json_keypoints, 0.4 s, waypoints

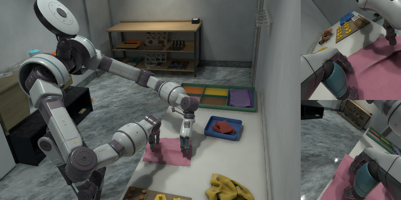R 520 1 37, 0 -1 -100, -1 100 -1, 52, tips 21 22 154, 30 94 155, 6 94 155. L 709 5 36, 0 1 -100, -2 100 1, 52, tips 21 -22 153, 30 -94 155, 6 -94 155. Base. Camera 842 -1306 1024, -21 87 -45, 98 20 -7
{"right": {"points": [521.0, 1.9, 156.6, 520.7, -35.0, 36.9, 520.2, 37.0, 36.3], "thumb": [20.9, 22.0, 153.5], "index": [29.8, 94.2, 154.5], "middle": [5.6, 94.4, 154.6]}, "left": {"points": [709.0, 3.5, 156.2, 707.7, 40.6, 36.6, 709.4, -31.5, 35.9], "thumb": [20.8, -21.7, 153.2], "index": [30.2, -94.2, 154.8], "middle": [5.9, -94.3, 154.5]}, "base": [0.0, 0.0, 0.000]}

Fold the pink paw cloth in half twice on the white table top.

{"right": {"points": [520.9, 2.2, 139.9, 521.5, -34.8, 20.2, 520.0, 37.4, 19.6], "thumb": [21.0, 22.2, 153.5], "index": [29.8, 94.0, 154.5], "middle": [5.6, 93.9, 154.6]}, "left": {"points": [708.7, 4.5, 139.9, 707.1, 41.5, 20.2, 709.4, -30.5, 19.6], "thumb": [21.0, -21.4, 153.3], "index": [30.1, -94.3, 154.8], "middle": [6.0, -94.5, 154.5]}, "base": [0.1, -0.1, 0.000]}
